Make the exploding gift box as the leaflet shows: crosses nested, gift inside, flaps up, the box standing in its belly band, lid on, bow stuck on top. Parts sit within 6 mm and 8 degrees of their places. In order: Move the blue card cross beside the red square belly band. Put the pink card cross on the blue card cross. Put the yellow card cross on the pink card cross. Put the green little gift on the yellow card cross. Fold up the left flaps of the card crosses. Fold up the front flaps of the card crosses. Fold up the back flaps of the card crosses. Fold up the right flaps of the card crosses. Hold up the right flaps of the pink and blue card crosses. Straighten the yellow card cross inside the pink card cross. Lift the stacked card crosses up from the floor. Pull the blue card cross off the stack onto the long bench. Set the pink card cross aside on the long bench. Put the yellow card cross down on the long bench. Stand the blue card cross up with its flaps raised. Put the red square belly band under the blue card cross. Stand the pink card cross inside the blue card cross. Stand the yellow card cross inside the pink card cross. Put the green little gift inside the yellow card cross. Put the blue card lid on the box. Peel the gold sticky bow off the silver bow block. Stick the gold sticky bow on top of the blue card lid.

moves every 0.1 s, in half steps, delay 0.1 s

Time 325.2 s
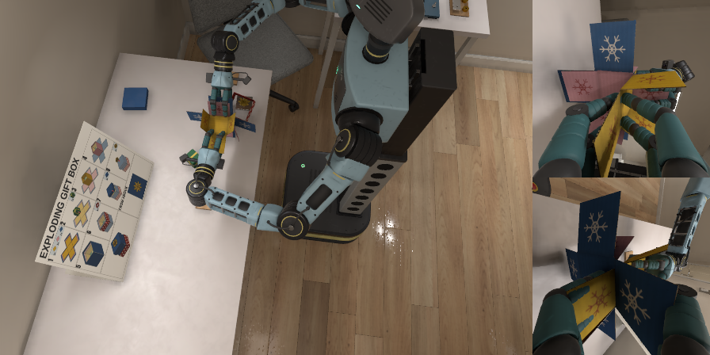C569 R468788418492565424493424436034t519472628i519522626m481522626r481471628e527751514 L465794401521515597502401515000t519507629i519494629m481494631r481506630e526775323

R506508530494500501500t500488502i500514504m500514503r500489502 Lr500486493
R506508535494500501500t500476502i500529504m500529504r500475502 Lt500491495i500515491m500522487r500481489
R506504530494498501500t499461500i500540502m500541502r500462500
R506504528496498499500t499469497i500532498m500533498r500468496
R505500518i500520497m500520496
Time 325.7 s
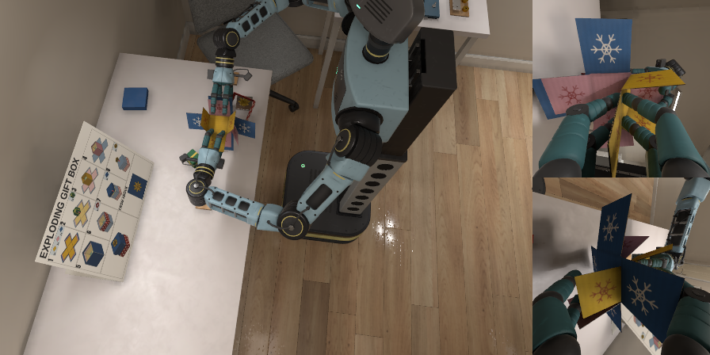C569 R469789423491560421494420440112t519434630i519562630m481563630r481434631e530754517 L465793400521515597502401515000t519507629i519495628m481495631r481507630e526775323

R505502510497500501500t500501500i500502500m500503500r500499500
Rt500508503i500494503m500494503r500508503
R502500504t500509503i500492503m500492503r500510504
Ri500495502m500494502
Li500513493m500520488
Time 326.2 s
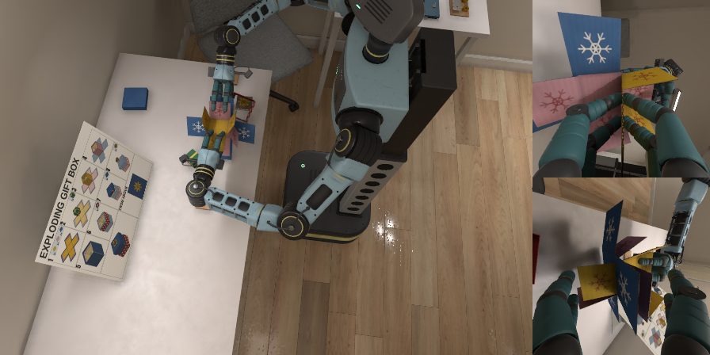C569 R469789425491559420494419442112t518433631i519568631m481568630r481432631e532754519 L465793400521515597502401515000t519507629i519495628m481496631r481507630e526774323

hold
Rr500501500
hold
hold
hold
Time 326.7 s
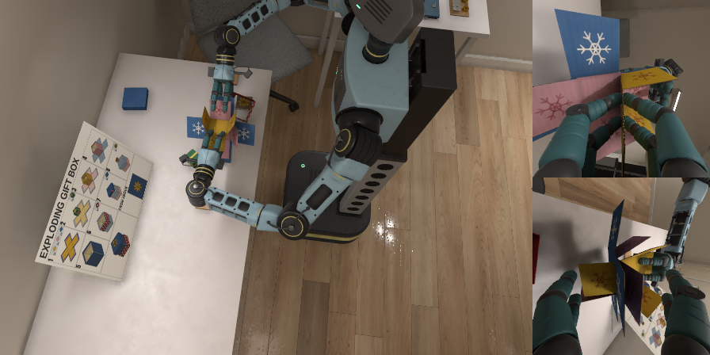C569 R469789425491559420494419441112t518434631i519567631m481566631r481434631e532754519 L465793400521515597502401515000t519507629i519495628m481496631r481507630e526774323

hold
hold
hold
hold
hold
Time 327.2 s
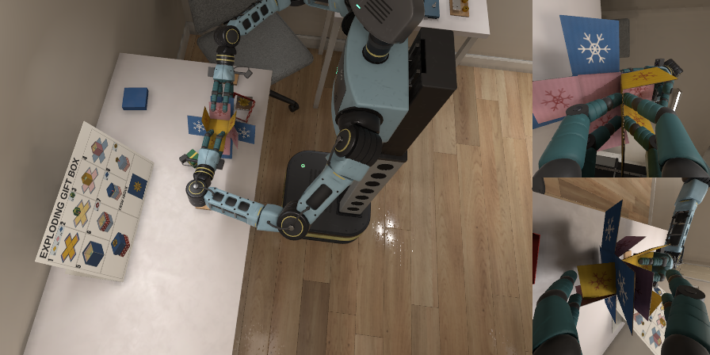C569 R469789425491559420494419441112t518434631i519567631m481566631r481434631e532754519 L465793400521515597502401515000t519507629i519495628m481496631r481507630e526774323

hold
hold
hold
hold
Li500512494r500480488
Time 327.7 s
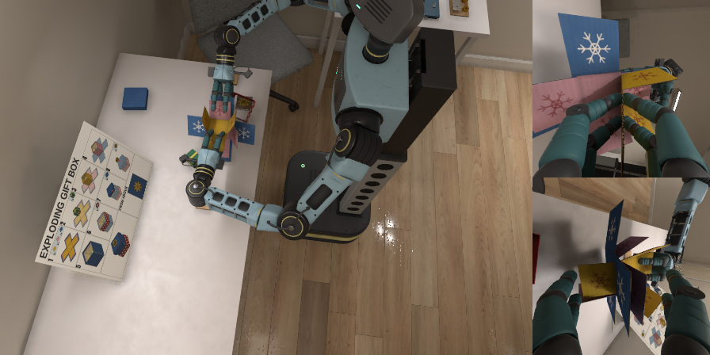C569 R469789425491559420494419441112t518434631i519567631m481566631r481434631e532754519 L465793400521515597502401515000t519507629i519495628m481496631r481507630e526774323

hold
hold
hold
hold
hold
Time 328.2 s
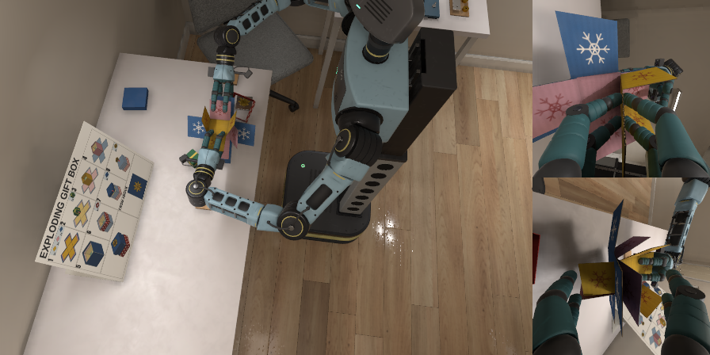C569 R469789425491559420494419441112t518434631i519567631m481566631r481434631e532754519 L465793400521515597502401515000t519507629i519495628m481496631r481507630e526774323

hold
hold
hold
hold
hold
